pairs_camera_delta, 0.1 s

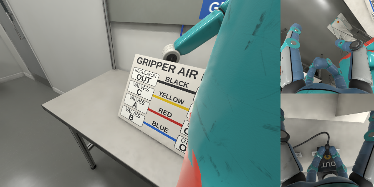R 115 -6 620, -6 72 69, -24 -68 69, 96, tips 0 -95 109, 95 0 109, 0 14 125, -15 0 125. L -311 -187 -63, 0 82 58, 54 -49 68, 50, tips 0 32 123, 73 0 123, 0 -32 123, 17 0 79. Base. Head -57 35. Camera 412, 0 -81 -58

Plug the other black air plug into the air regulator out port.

R: position x=+1 y=-1 z=+4 rotation rx=+0.5 ry=+0.3 rz=-0.5 grip=-15 thumb thumb_x=+0 thumb_y=-1 thumb_z=-1 index index_x=+0 index_y=+0 index_z=+1 middle middle_x=+0 middle_y=-12 middle_z=-6 ring ring_x=+13 ring_y=+0 ring_z=-6 | L: position x=+0 y=+0 z=+0 grip=-1 thumb thumb_x=+0 thumb_y=+0 thumb_z=+0 middle middle_x=+0 middle_y=+0 middle_z=+0 ring ring_x=+0 ring_y=+0 ring_z=+0 | base forward=+0 left=+0 turn_left=+0.0
